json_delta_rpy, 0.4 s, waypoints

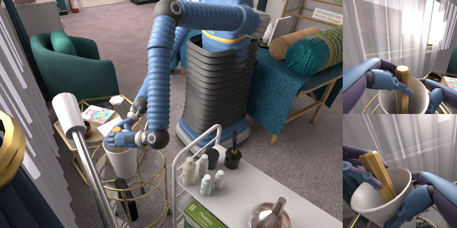R 854 319 647, 35 79 -50, 92 -39 1, 116, tips 15 -44 128, 23 115 140, 6 113 141, -10 111 138. L 857 337 733, 2 -75 -66, -96 18 -23, 39, tips 15 -16 146, 23 -71 143, 6 -71 143, -10 -65 139. Camera 1012 1059 1433, -39 -67 -63, -86 51 -1

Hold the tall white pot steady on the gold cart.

{"right": {"position": {"x": -0.1, "y": 0.8, "z": -0.2}, "rotation": {"roll": 0.4, "pitch": 0.7, "yaw": 0.6}, "thumb": {"thumb_x": 1.5, "thumb_y": 5.0, "thumb_z": 3.2}, "index": {"index_x": -1.6, "index_y": -9.8, "index_z": 2.4}, "middle": {"middle_x": 0.2, "middle_y": -3.0, "middle_z": 0.3}, "ring": {"ring_x": -0.1, "ring_y": 0.8, "ring_z": 0.1}}, "left": {"position": {"x": 0.0, "y": -0.5, "z": -0.6}, "rotation": {"roll": 0.0, "pitch": 0.1, "yaw": 0.0}, "grip": 0.38, "thumb": {"thumb_x": 0.3, "thumb_y": 2.3, "thumb_z": 0.3}, "index": {"index_x": 0.9, "index_y": -1.6, "index_z": 0.3}, "middle": {"middle_x": 0.6, "middle_y": -2.5, "middle_z": -0.2}, "ring": {"ring_x": -0.5, "ring_y": -3.2, "ring_z": 0.1}}}
